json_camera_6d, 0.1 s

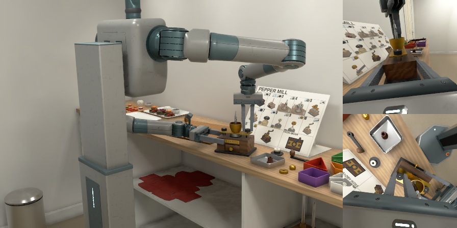R 353 67 1870, 4 97 22, -99 0 15, 23. L 262 118 1935, 88 16 -46, -48 21 -85, 100. Base. Camera 607, -3 -97 -22
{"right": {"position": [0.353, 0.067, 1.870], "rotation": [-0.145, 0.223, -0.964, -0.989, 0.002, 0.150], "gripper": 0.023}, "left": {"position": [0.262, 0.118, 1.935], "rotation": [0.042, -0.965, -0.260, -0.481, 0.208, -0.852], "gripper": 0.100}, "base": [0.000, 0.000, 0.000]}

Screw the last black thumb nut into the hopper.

{"right": {"position": [0.353, 0.069, 1.871], "rotation": [-0.145, 0.221, -0.964, -0.989, 0.002, 0.149], "gripper": 0.010}, "left": {"position": [0.263, 0.118, 1.935], "rotation": [0.043, -0.965, -0.259, -0.473, 0.209, -0.856], "gripper": 0.090}, "base": [0.000, 0.000, 0.000]}
